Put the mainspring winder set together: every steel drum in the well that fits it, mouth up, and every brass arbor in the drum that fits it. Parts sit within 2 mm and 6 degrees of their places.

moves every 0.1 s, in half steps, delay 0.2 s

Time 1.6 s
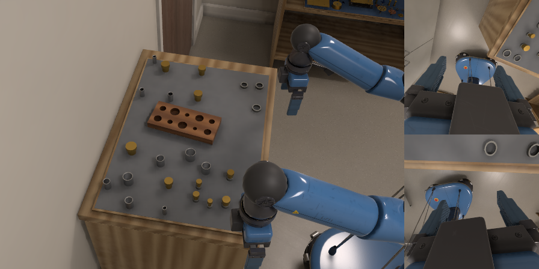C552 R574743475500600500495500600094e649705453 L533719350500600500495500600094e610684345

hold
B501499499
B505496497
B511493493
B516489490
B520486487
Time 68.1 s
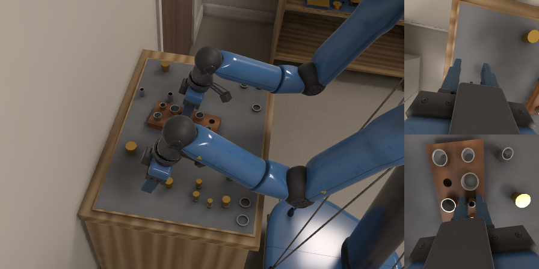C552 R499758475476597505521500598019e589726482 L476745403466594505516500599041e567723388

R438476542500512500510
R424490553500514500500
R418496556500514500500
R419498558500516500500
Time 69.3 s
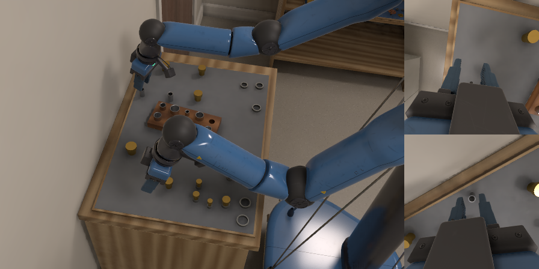C552 R462755501479597511547500588029e555696491 L476745403466594505516500599041e567724388

hold
R502502499
R502516499
R502530499
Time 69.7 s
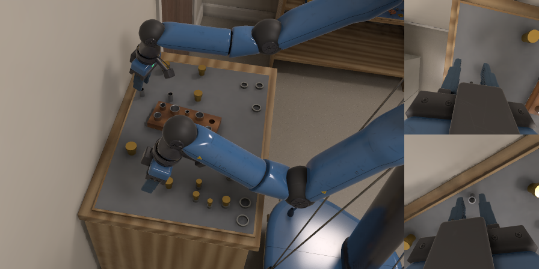C552 R462756501478597511547500588029e554696491 L476744403466594505516500599041e567723388

R502530499
R500522500
R500512500
hold
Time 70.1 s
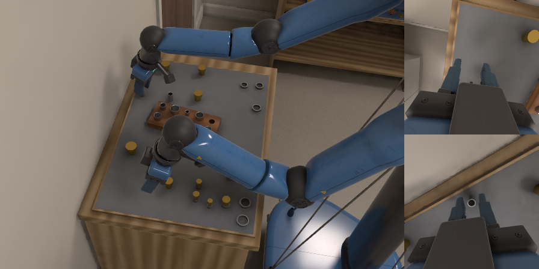C552 R462761501478597511547500588029e554696491 L476744403466594505516500599041e567723388

hold
R502500499500502500480
hold
hold
hold
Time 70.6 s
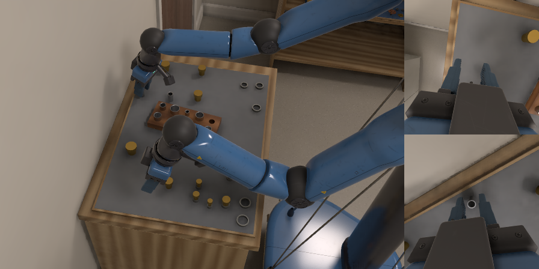C552 R462762501478597512547500588029e554695491 L476744403466594505516500599041e567723388

hold
hold
R500496500
R502476499
R505454493
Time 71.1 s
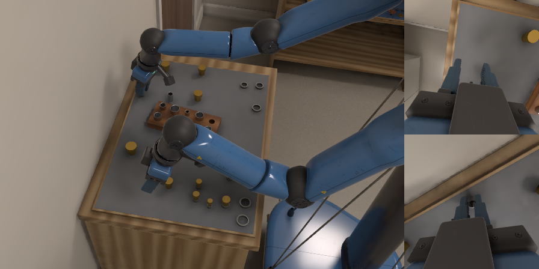C552 R462762501478597512547500588015e554695491 L476744403466594505516500599041e567723388

R519444475501498502500
R535444454502496504500
R552460434503496505500
R560480422503496505500
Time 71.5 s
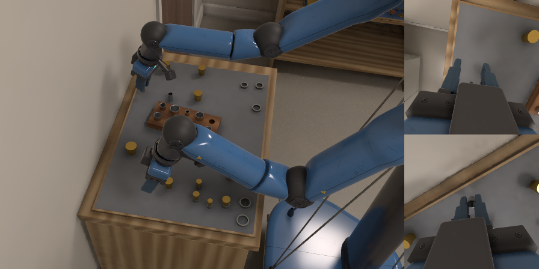C552 R463754499477597512547500588015e557699489 L476745403466594505516500599041e567723388

R563494416503496505500
R562500418504496507500
R556510428504496507500
R546518440503496505500
